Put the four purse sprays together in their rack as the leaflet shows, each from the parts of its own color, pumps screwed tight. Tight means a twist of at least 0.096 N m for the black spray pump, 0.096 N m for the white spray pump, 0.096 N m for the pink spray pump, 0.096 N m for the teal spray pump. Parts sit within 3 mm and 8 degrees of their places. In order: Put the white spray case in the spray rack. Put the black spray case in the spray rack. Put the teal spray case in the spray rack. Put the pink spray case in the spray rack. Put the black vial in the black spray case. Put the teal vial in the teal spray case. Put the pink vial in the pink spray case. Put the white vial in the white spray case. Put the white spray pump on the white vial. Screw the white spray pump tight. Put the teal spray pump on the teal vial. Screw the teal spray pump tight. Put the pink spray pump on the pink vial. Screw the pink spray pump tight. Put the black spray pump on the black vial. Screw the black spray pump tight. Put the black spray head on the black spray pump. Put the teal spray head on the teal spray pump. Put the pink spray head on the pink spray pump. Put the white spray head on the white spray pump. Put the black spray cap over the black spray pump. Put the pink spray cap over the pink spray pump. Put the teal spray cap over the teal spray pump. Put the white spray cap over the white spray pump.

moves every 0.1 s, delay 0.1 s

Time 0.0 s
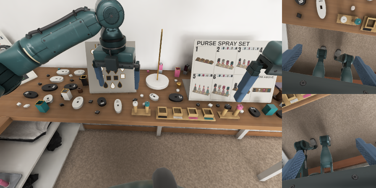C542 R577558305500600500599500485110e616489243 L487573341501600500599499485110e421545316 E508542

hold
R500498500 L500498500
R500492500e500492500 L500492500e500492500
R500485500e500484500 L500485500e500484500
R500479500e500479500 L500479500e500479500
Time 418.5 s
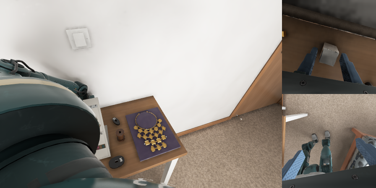C542 R607557252500600500574500432110e604488178 L427662386495599512594500534048e413555328 E542542

hold
L500501500
L500500500500500500460
L500500500500500500460
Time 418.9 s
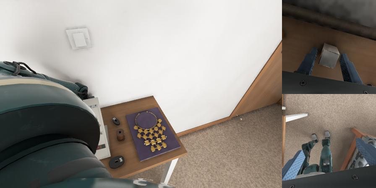C542 R607557252500600500574500432110e604488178 L427664386495599512594500534048e413557328 E542542

L500500500500500500460
L500500500500500500461
hold
hold
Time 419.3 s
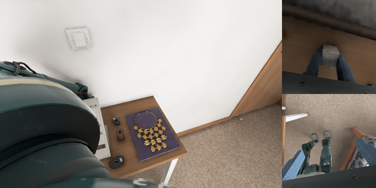C542 R607557252500600500574500432110e604488178 L427664386495599512594500534030e413557328 E542542

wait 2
L500485500
L500468500
L500457501500497500500
L502455500500494500500
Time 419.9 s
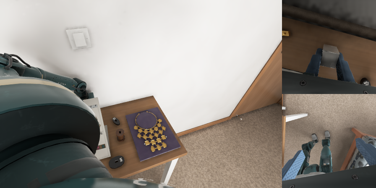C542 R607557252500600500574500432110e604488178 L427654386495599512594500535030e412551327 E542542

L505456501500489500500
L509459501500485500500
L514461500500483500500
L517461499500482500500
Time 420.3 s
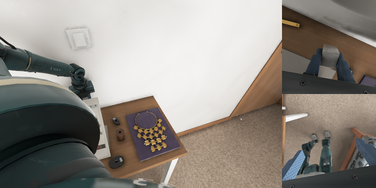C542 R607557252500600500574500432110e604488178 L430635386493599512586500551030e409537326 E542542

L520461497500482500500e497486494
L523460494500482500500e496488493
L525459489500483500500
L524459485500485500500
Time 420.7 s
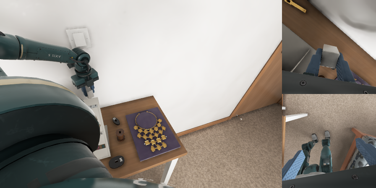C542 R607557252500600500574500432110e604489178 L439618384490599510569500573030e408530323 E542542

L520459478500486500500
L514461473499488500500
L500462472499490499500
L487462475499491499500
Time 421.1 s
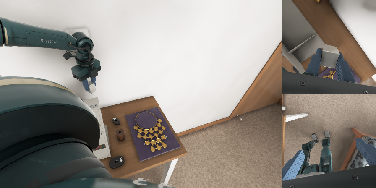C542 R607557252500600500574500432110e604488178 L446600374488599507553500585030e407520318 E542542

L478466485499492499500
L477471495499494499500
L485483500499497499500
L494495500
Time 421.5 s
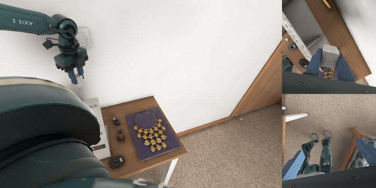C542 R607557252500600500574500432110e604488178 L438586368489599505544500590030e405507306 E542542

hold
hold
B500500501
B500499506
B499499516
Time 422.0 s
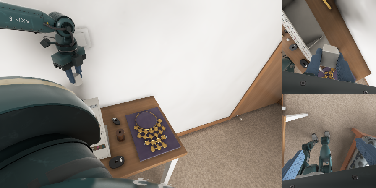C542 R607557252500600500574500432110e604488178 L437586368489599505544500590030e405507306 E542542

B498498528
B497498539
B496497549
B496497558
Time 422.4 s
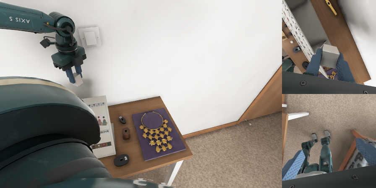C542 R607557252500600500574500432110e605488180 L437586368489599505544500590030e403507303 E542542

B496496565
B495496571
B494496574
B494496577
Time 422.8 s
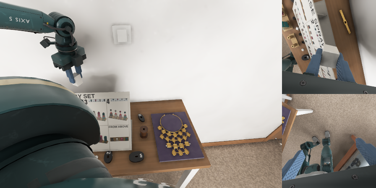C542 R607557252500600500574500432110e604488178 L437586368489599505544500590030e404507306 E542542

B495495578
B495495575
L501499500 B495495573
B495496567
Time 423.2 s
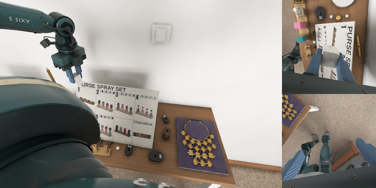C542 R607557252500600500574500432110e604488178 L437586368489599505544500590030e405507306 E542542

B496497560
B496497551
B497498543
B498498533
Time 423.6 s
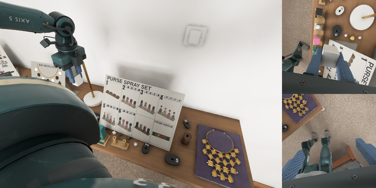C542 R607557252500600500574500432110e604488178 L437586368489599505544500590030e405507306 E542542

B499499521
B499499509
hold
hold
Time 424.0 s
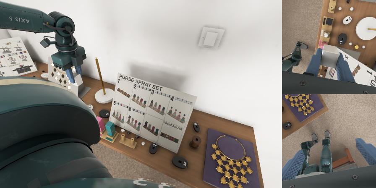C542 R607557252500600500574500432110e604488178 L437586368489599505544500590030e405507306 E542542

hold
hold
L499516499
L498531499
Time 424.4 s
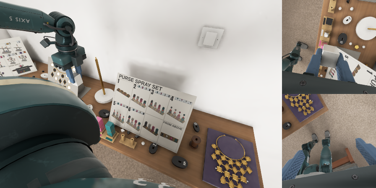C542 R607557252500600500574500432110e604488178 L437586368489599505544500590030e405508306 E542542

L497540499500499500500
L497544499
L497544498
L497545498
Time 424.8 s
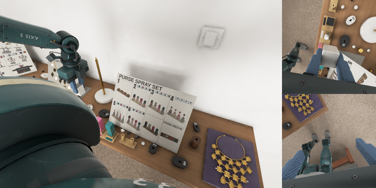C542 R607557252500600500574500432110e604488178 L436605368489599505543500590030e405514312 E542542

L498544499
L498543498500499500500
L497539498
L498533498
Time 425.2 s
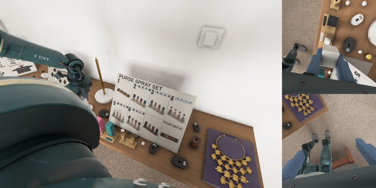C542 R607557252500600500574500432110e604488178 L435622367489599505543501590030e406520318 E542542

L499519499
L499506500
hold
hold
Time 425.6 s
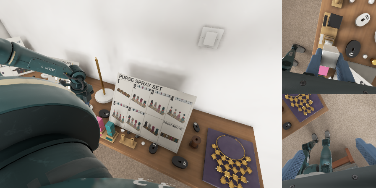C542 R607557252500600500574500432110e604488178 L434631367489599505542500591030e407526320 E542542

L500507500500501500500
L500515500500502500500
L500515500
L500512500
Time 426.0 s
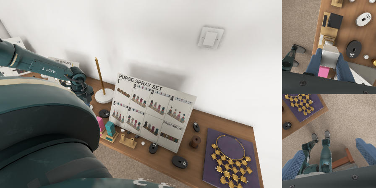C542 R607557252500600500574500432110e604488178 L434634367489599505544500590030e407528322 E542542

L500513500
L500515499
L500517499
L500517500
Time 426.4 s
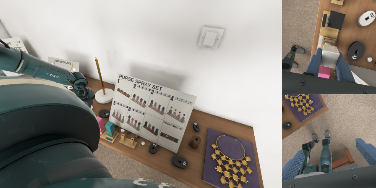C542 R607557252500600500574500432110e604488178 L434640367489599505544500590030e408532323 E542542

L500512500
L500507500
L500505500
L500506500
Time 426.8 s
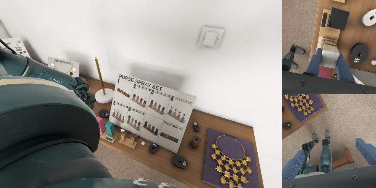C542 R607557252500600500574500432110e604488178 L434646367489599505544500590030e409536325 E542542

L500509500
L500510500
L500508499
L500507499
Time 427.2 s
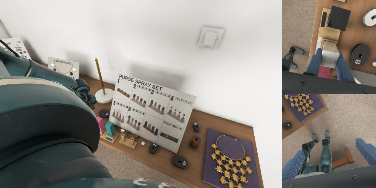C542 R607557252500600500574500432110e604489179 L434648368489599506544500590030e409538326 E542542

hold
hold
L500500499
L500494499
L500493500
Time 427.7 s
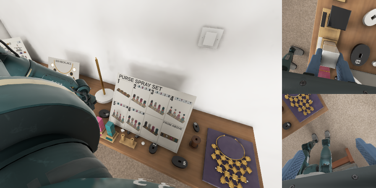C542 R607557252500600500574500432110e604488178 L434648367489599506544500590030e409537325 E542542

hold
hold
hold
L500503500
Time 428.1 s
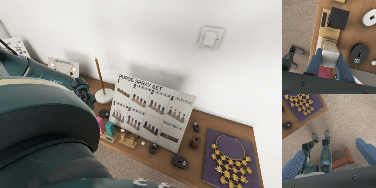C542 R607557252500600500574500432110e604488178 L434646367489599505544500590030e408536325 E542542

L500505499
L500504499
L500502500500500500516
hold
